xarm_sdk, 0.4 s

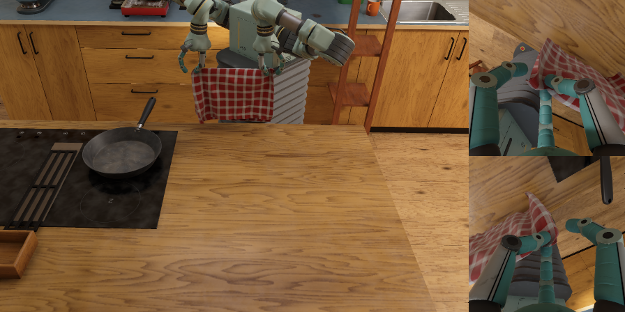R 485 94 261, 8 -7 -99, -21 -98 6, 20, tips 0 -3 143, 33 19 147, -13 6 146. L 298 279 257, -6 7 -100, 96 26 -4, 22, tips 0 5 144, 33 -19 147, -10 -8 146. Camera 1378 1223 980, -55 -57 -62, -72 69 1
right.set_servo_cartesian([485.3, 93.6, 260.8, 176.7, -5.3, -11.7])
right.set_gripper_position(122)
right.move_thumb(0.0, -2.5, 143.3)
right.move_index(32.7, 18.9, 146.7)
right.move_middle(-12.8, 6.3, 146.3)
left.set_servo_cartesian([298.2, 279.3, 256.5, -177.5, -4.6, 105.0])
left.set_gripper_position(129)
left.move_thumb(0.0, 5.1, 144.0)
left.move_index(33.2, -19.1, 146.5)
left.move_middle(-10.1, -8.2, 145.6)

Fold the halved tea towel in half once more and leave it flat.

right.set_servo_cartesian([518.4, 125.9, 260.3, 184.3, -10.0, -12.7])
right.set_gripper_position(35)
right.move_thumb(0.0, 2.7, 140.2)
right.move_index(32.8, 19.0, 146.7)
right.move_middle(1.7, -1.7, 138.5)
left.set_servo_cartesian([331.8, 312.4, 256.9, -177.5, -4.6, 104.9])
left.set_gripper_position(42)
left.move_thumb(0.0, -2.2, 139.8)
left.move_index(33.1, -19.0, 146.6)
left.move_middle(2.1, 1.6, 138.7)
